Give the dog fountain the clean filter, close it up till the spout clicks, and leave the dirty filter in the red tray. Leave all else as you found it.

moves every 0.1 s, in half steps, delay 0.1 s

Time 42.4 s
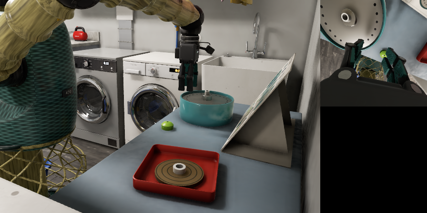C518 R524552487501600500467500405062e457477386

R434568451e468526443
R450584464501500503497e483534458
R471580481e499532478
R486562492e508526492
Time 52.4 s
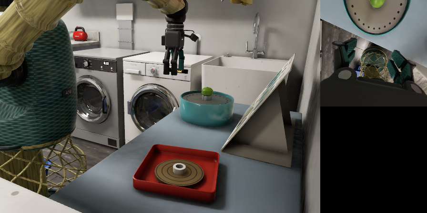C518 R512543507500600500467500405091e460468400

hold
hold
hold
hold
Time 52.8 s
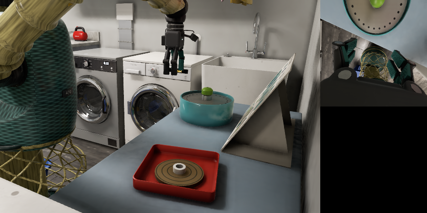C518 R512543507500600500467500405091e460468400

hold
hold
hold
hold
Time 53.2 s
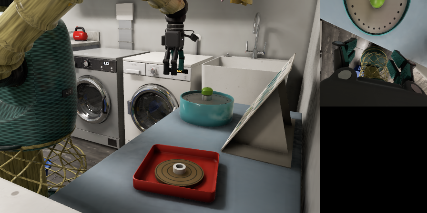C518 R512543507500600500467500405091e460468400

done
